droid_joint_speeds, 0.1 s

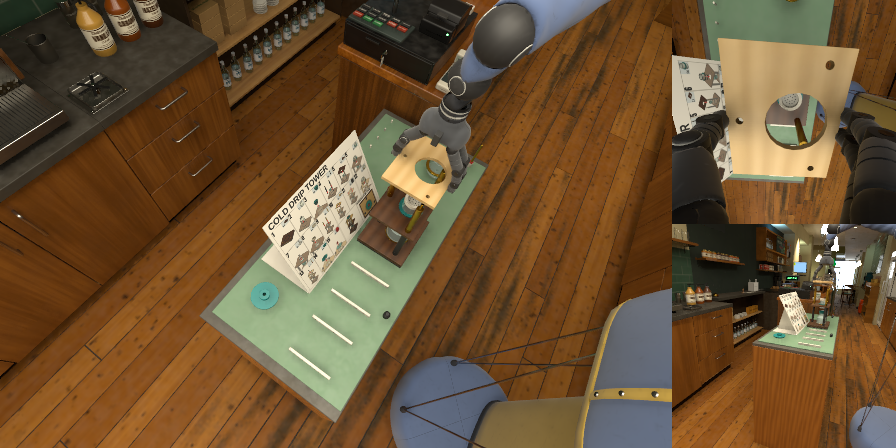R joints 122 42 -127 121 -66 12 -15, 656 -251 1227, 1 -1 -100, -100 0 -1, 142, tips 0 -83 178, 15 82 179, -15 82 179. Torso joints 927. Base. Camera 583 354 1910, 21 -43 -88, -83 -56 8

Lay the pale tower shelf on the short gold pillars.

[-0.06, 0.00, -0.01, 0.01, 0.03, -0.07, 0.00, 0.16, 0.000, 0.000, 0.000, 0.000, 0.000, 0.000, 0.000, 0.000, 0.000, 0.000, 0.000, 0.000, 0.00]
